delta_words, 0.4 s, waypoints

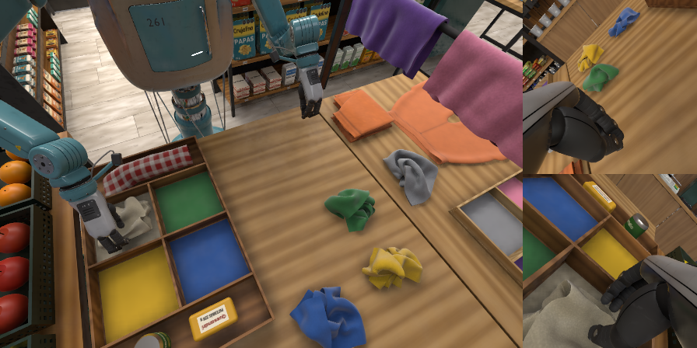R -326 587 188, 1 100 0, 42 0 -91, 30, tips 15 24 124, 21 69 125, 4 69 125. L 157 516 553, 0 100 0, -42 0 91, 0, tips 15 -45 123, 21 -52 125, 4 -48 124. Base. Camera 1379, 3 85 53, 100 -4 0

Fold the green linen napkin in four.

R left 7 up 64 away 14 tipaway 1 tipleft 1 close 1t500499500i500500500m500500500 L right 0t502485494i499512495m501503498 B500500500
